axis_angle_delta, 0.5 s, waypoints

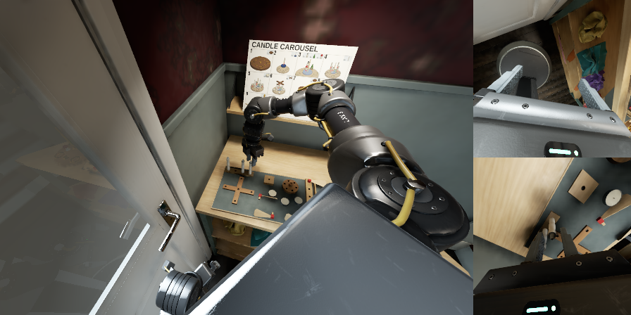R 515 -457 121, 0 0 -100, -99 10 0, 32. L 252 -19 60, 13 -22 -97, 7 -97 23, 110. Base. Head -38 47. Camera 113 -50 749, 54 -42 -73, -62 -79 0

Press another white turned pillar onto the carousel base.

right position: 0.0 0.0 -3.9; rotation: -0.41 -0.83 -0.37 0.2
left position: 0.0 0.0 0.0
base: 0.0 0.0 0.0
